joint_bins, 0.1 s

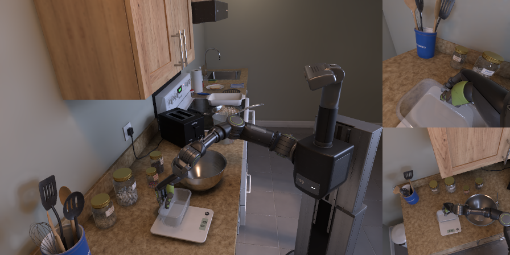R joints 123 49 55 77 -90 -51 81, 660 -233 97, 25 41 -88, 75 -65 -9, 0, tips 16 44 112, 25 59 112, 7 57 114, -11 55 111, -28 55 98. Torso joints 726. Camera 929 481 756, -46 -79 -41, -85 53 -7

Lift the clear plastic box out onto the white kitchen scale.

126 128 128 127 130 129 126 2 128 128 128 128 128 128 128 128 128 128 128 128 128 128 128 128
